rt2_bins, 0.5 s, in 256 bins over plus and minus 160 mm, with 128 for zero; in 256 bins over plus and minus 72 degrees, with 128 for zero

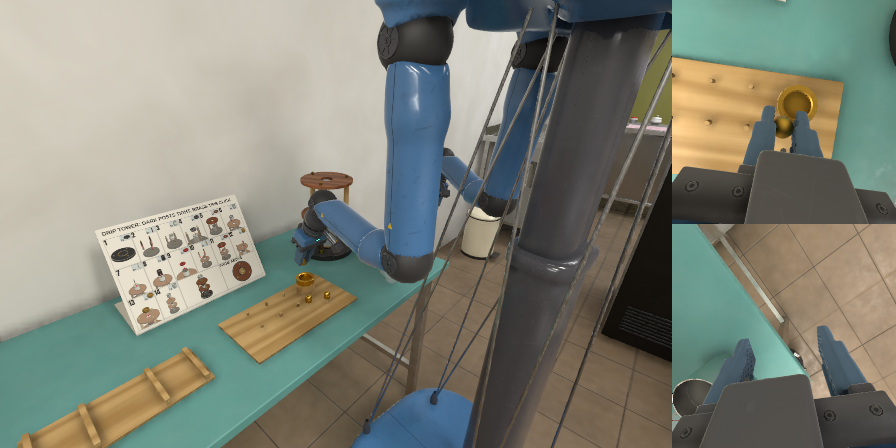R 447 -386 166, 25 -8 -97, -30 -95 0, 65. L 457 192 140, 42 4 -91, 10 -100 0, 20. Base. Camera -312 683 662, 71 -57 -41, -62 -78 1

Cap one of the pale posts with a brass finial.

0 128 128 128 128 128 128 79 189 89 191 128 128 116 255 128 128 128
